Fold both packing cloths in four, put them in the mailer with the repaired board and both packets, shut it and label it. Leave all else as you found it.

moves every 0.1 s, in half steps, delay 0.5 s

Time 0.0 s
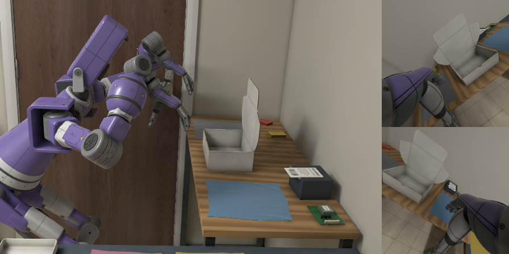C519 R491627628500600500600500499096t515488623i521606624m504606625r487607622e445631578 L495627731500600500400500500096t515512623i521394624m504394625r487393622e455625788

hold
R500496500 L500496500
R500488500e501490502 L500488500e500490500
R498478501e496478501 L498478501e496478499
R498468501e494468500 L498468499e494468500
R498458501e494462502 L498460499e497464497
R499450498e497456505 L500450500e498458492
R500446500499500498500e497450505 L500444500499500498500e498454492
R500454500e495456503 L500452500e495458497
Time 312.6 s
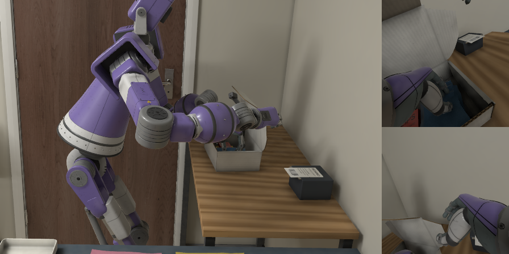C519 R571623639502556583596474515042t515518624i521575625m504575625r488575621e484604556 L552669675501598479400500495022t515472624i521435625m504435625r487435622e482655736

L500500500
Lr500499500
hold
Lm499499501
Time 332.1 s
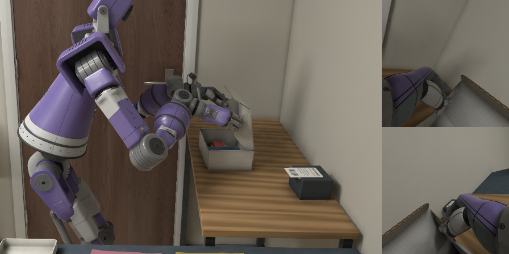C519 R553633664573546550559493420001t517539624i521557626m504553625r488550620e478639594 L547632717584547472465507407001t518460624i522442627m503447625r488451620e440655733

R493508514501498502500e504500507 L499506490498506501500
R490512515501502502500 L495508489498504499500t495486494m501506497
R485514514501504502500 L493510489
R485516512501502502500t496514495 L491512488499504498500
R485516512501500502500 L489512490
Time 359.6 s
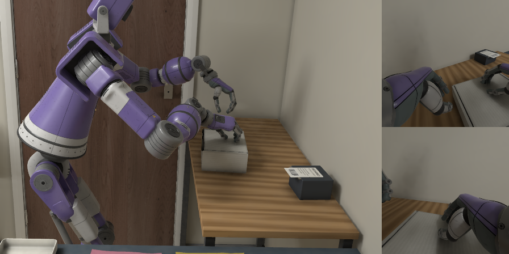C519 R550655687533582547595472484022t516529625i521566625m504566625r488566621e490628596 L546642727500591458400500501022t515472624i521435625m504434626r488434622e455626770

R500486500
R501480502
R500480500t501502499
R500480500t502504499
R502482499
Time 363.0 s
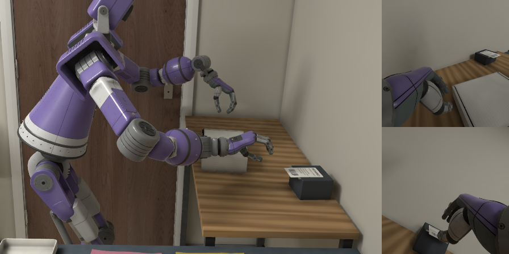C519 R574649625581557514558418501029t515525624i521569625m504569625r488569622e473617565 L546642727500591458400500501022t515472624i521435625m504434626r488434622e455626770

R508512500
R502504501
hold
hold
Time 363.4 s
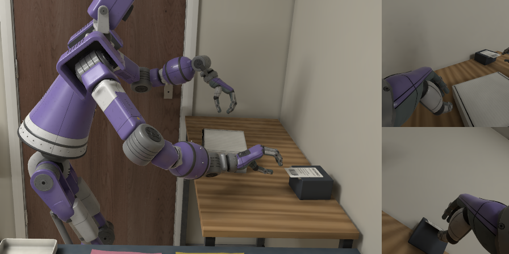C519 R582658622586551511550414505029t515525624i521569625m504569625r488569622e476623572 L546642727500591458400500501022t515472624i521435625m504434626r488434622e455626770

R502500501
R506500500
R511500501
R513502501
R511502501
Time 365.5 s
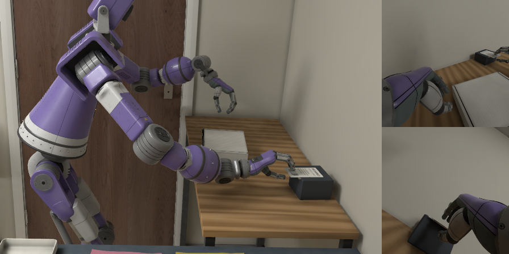C519 R593661623586549511549413505029t515525624i521569625m504569625r488569622e482627582 L546642727500591458400500501022t515472624i521435625m504434626r488434622e455626770

Rt500502500m500499500r500499500
Rt500506500i500496500m500495500r500495500
hold
Rt500505500i500496500m500495500r500495500
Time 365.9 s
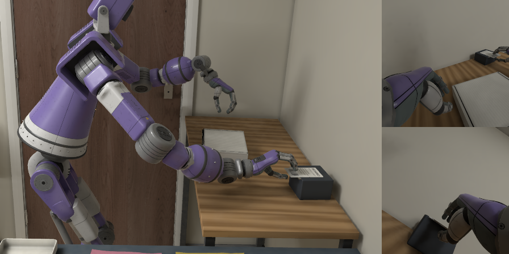C519 R595661623586549511549413505029t515525624i521569625m504569625r488569622e484627584 L546642727500591458400500501022t515472624i521435625m504434626r488434622e455626770

Rt500504500i500496500m500495500r500495500
Rt500504500i500496500m500495500r500495500
Rt500504500i500496500m500495500r500495500
Rt500504500i500496500m500495500r500495500
Rt500504500i500496500m500495500r500495500
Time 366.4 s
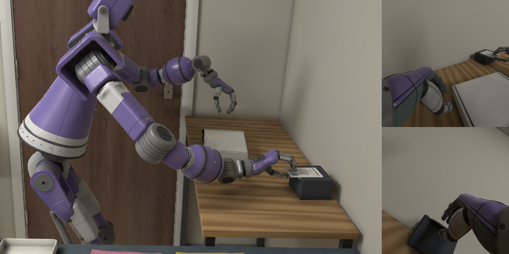C519 R595661623586549511549413505020t515530624i521565625m504565625r488565622e484627584 L546642727500591458400500501022t515472624i521435625m504434626r488434622e455626770

Rt500504500i500496500m500495500r500495500
Rt500504500i500496500m500495500r500495500
Ri500495500m500499500
R502500499t500500499i500495500
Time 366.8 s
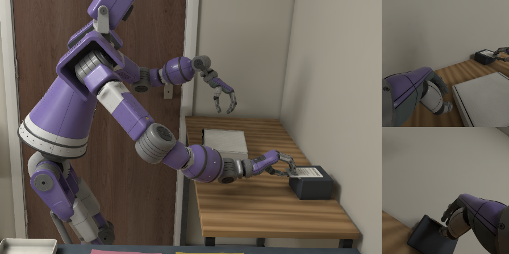C519 R595661623586549511549413505010t515535624i521560625m504558625r488559622e484627584 L546642727500591458400500501022t515472624i521435625m504434626r488434622e455626770

Rt500503499i500499500m500497499
Rt501510497i499497498m500495498r500498499
Rt502517494i499495497m500494497
Rt502519493i499492497m501493497r501497499
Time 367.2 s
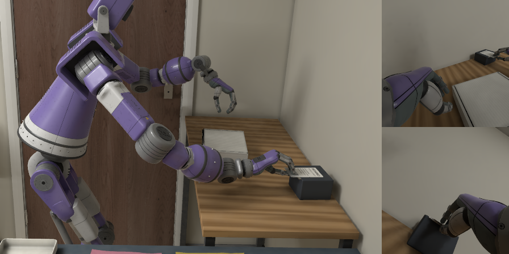C519 R595661623586549510549413505002t515538625i521555625m504554626r487552622e484627584 L546642727500591458400500501022t515472624i521435625m504434626r488434622e455626770

R500504500501500502500i500492497
R499502498t502516494
R501500498
R502496499r500496498
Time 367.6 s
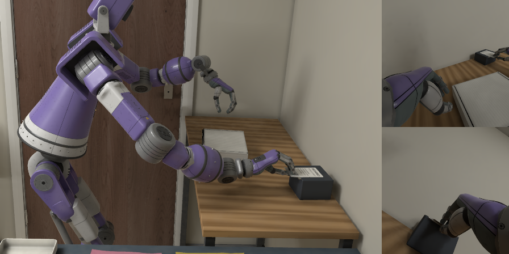C519 R595661623586549510549413505000t515539624i521553625m504554626r487552622e484627584 L546642727500591458400500501022t515472624i521435625m504434626r488434622e455626770

R502492499
R502490499
R502488499
R502488499
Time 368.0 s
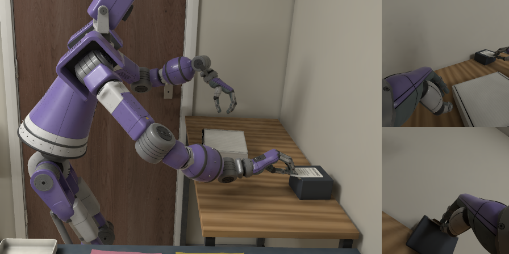C519 R595661623586549510549413505000t515541624i522553625m505553626r488552622e484626583 L546642727500591458400500501022t515472624i521435625m504434626r488434622e455626770

R502490499
R500488500
R500488500
R501488502t500514495m500493497
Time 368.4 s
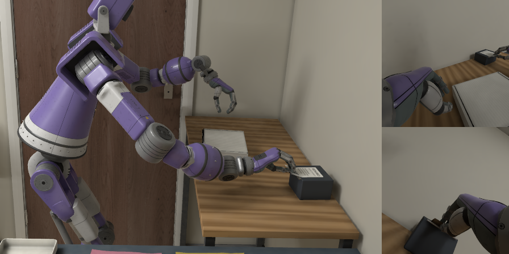C519 R596659623586550510549413506000t516541624i522552625m505553626r487551621e484626583 L546642727500591458400500501022t515472624i521435625m504434626r488434622e455626770

R500488500
R500490500i499491496r501500500
R500492500
hold
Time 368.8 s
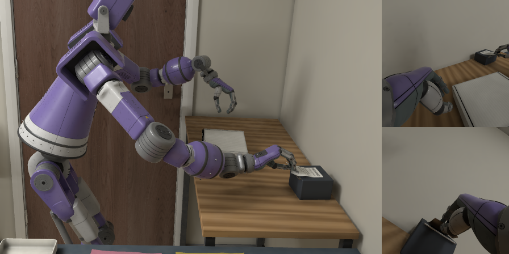C519 R596656623586550511550413505000t516542623i522552625m505552626r488549621e484625582 L546642727500591458400500501022t515472624i521435625m504434626r488434622e455626770

R502498499
hold
hold
hold
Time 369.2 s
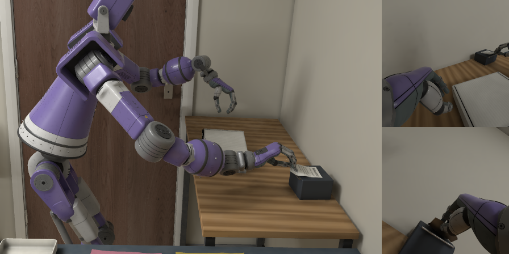C519 R596654623586550511550413505000t515542624i522553625m504552626r488548620e483624581 L546642727500591458400500501022t515472624i521435625m504434626r488434622e455626770

R500492500
R500482500
R500468500e502482485
R498460501
R496454499
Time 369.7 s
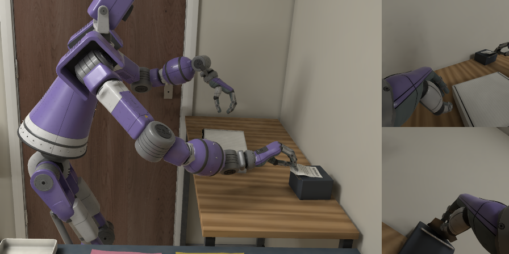C519 R596654623586550511550413505000t515542624i522553625m504552626r489549620e484624581 L546642727500591458400500501022t515472624i521435625m504434626r488434622e455626770

R494456502
R491456504
R487460507
R481466515
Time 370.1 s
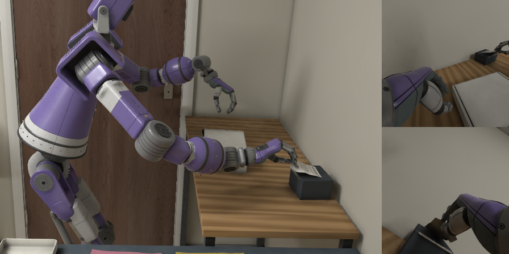C519 R596650623586550511550413505000t515542624i522553625m504552626r489549620e484622579 L546642727500591458400500501022t515472624i521435625m504434626r488434622e455626770

R475474523
R472482528500502500500
R471484530e500492494
R469486533499500502500
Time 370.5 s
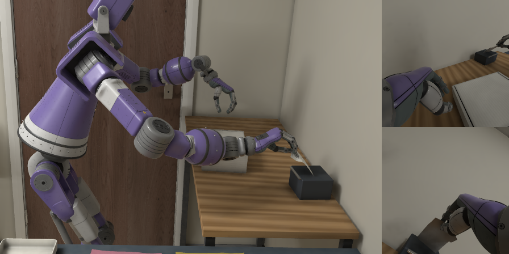C519 R595641624586550511550413505000t515542624i522553625m504552626r489549620e483619575 L546642727500591458400500501022t515472624i521435625m504434626r488434622e455626770

R469486531
R468490529
R468492529
R469494533500502500500
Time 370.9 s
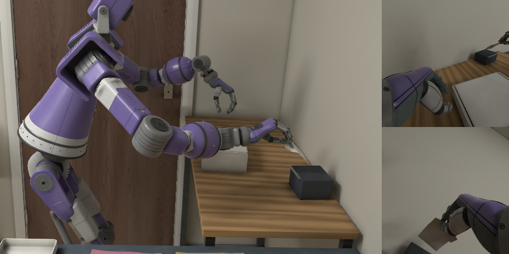C519 R590634628586550510550413505000t515542624i522553625m504552626r489549620e482617572 L546642727500591458400500501022t515472624i521435625m504434626r488434622e455626770

R469496533
R469498533
R469496531
R469494533e504504509
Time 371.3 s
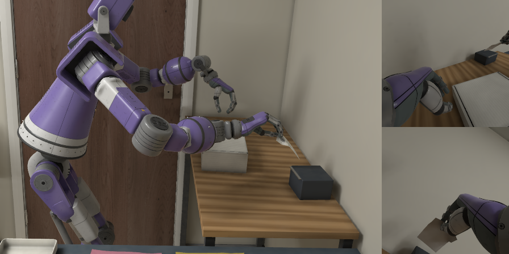C519 R583632635586551510551414505000t515542624i522553625m504552626r489549620e482616572 L546642727500591458400500501022t515472624i521435625m504434626r488434622e455626770

R469496533e507504511
R469498533e505508513
R469500533501500502500t501512495m500494496r499501500
R469498533
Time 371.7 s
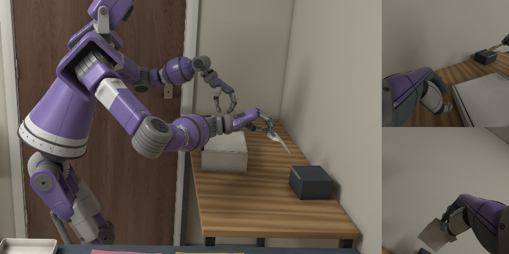C519 R577631641586551509551414505000t515542624i522553625m504552626r489549620e482618573 L546642727500591458400500501022t515472624i521435625m504434626r488434622e455626770

R469500533
R469500533500502500500
R471500532
R470500535
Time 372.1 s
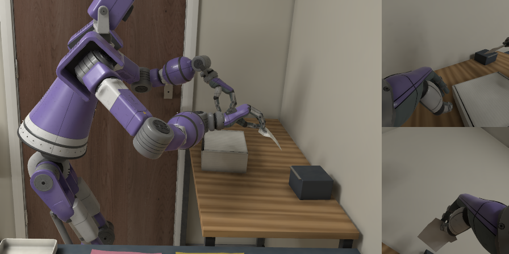C519 R570630648586551509551414505000t515542624i522553625m504552626r489549620e483619575 L546642727499591458400500501022t515472624i521435625m504434626r488434622e455626770

R472500534e508510523
R470502535
R472500534
R474502534499500502500
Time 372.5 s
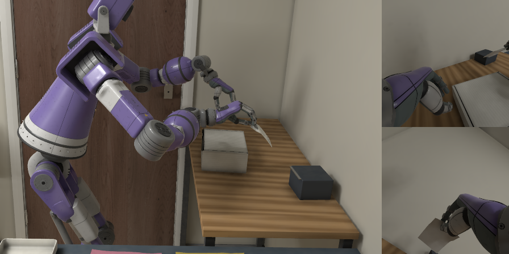C519 R563630655585551508551414504000t515542624i522553625m504551625r488550620e483623579 L546642727500591458400500501022t515472624i521435625m504434626r488434622e455626770

R472500534
R474502536
R476502535
R474502536e507512533
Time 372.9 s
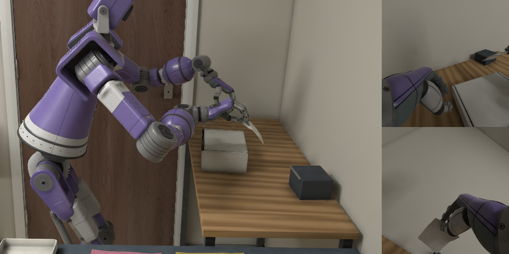C519 R557630663585551508551414504000t515542624i522553625m504551625r488550620e485626584 L546642727500591458400500501022t515472624i521435625m504434626r488434622e455626770

R472500534e507512533
R472500534500502500500e503514534
R472506534e499516535
R472506534e499516535
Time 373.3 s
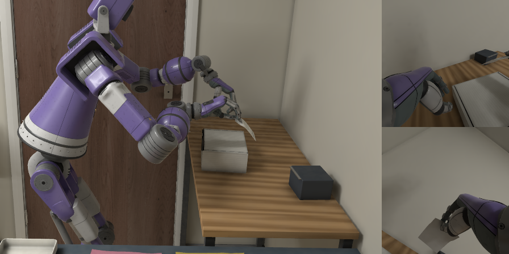C519 R551630670585552508552415505000t515542624i522553625m504551625r488550620e485630590 L546642727500591458400500501022t515472624i521435625m504434626r488434622e455626770

R472506534e499516535
R473504532
R478504526
R484504519501500502500
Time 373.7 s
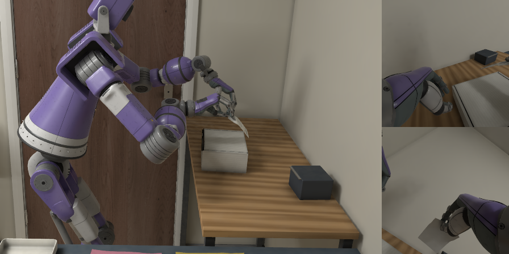C519 R546630678585552507552415504000t515542624i522553625m504551625r488550620e486633597 L546642727500591458400500501022t515472624i521435625m504434626r488434622e455626770

R491504513
R496502507
hold
hold
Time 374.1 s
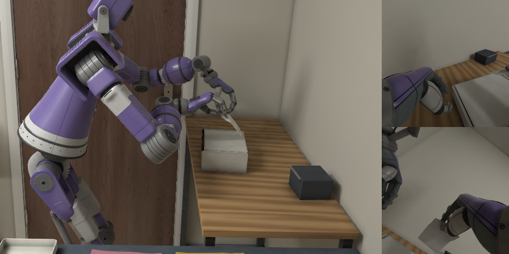C519 R540631685585552507552415504000t515542624i522553625m504551625r488550620e486636605 L546642727500591458400500501022t515472624i521435625m504434626r488434622e455626770

hold
R502504501 L502500499502504499500
R504508501498500499500 L503498497503508497500
R506510500 L505498495505514497500
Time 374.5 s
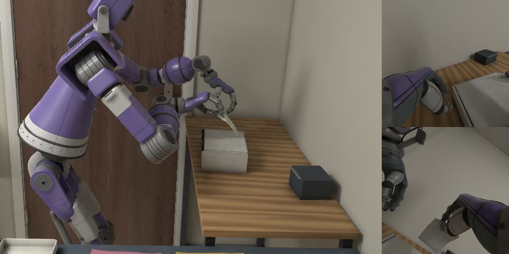C519 R537632688585553507553415504000t515542624i522553625m504551625r488550620e485637608 L546642727500591458400500501022t515472624i521435625m504434626r488434622e455626770

R508510500498500501500 L504500493507518496500
R511512501496500501500t500510497m501496498 L506500490509520494500
R511514501t499507497i498493497r500501501 L508500490509520494500
R507514502496502501500 L507500488509520494500
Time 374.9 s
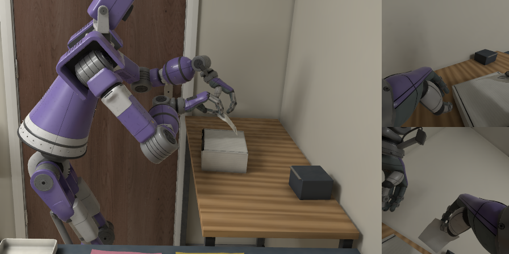C519 R537632688585553507553415504000t515542624i522553625m504551625r488550620e485638608 L546642727499591458400500502022t515472624i521435625m504434626r488434622e456626770

R504514501t500508497m500496498 L505500488507520494500
R502514501496500499500i500494498r500499500 L505502488507520494500
R502514501e504498499 L505500488509520496500
R502514499498500501500 L505500488509518496500
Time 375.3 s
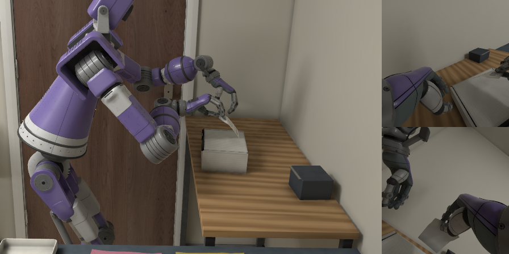C519 R539635688585553506553415506000t515542624i522553625m504551625r488550620e485638608 L547642725498593463401503514022t515472624i521435625m504434626r488434622e458625769

R502512499496500501500 L507500488507520494500
R500512500t500510497r500499500 L505500486507520494500
R498512501 L504502484509520494500
R494514500 L506504484509520494500
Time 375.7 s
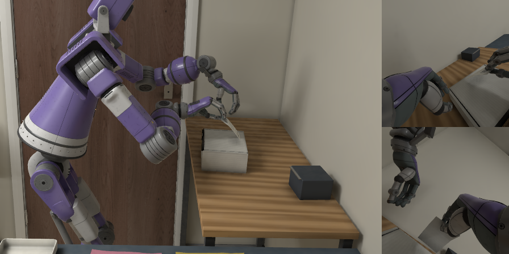C519 R540638689585553504553415508000t515541624i520552624m504551625r488550621e485638609 L548642723497595469405506529022t515472624i521435625m504434626r488434622e461624768

R490514501i499493497r500499500 L509504485507520496500
R490514501 L508506483507520496500
R487514499 L508508481509520494500
R487514499 L508506481509520494500
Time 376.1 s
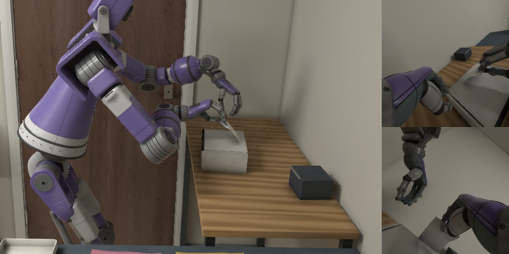C519 R541640689585553503553416510000t515541624i521552625m504551625r488549621e485638609 L549642721496597475410508543022t515472624i521435625m504434626r488434622e464623766

R490516501 L507506480509520494500
R490518501 L505508480509520494500
R490518501t501511496r500499499 L505508480509518494500
R492518500i500492497 L506506482507518496500
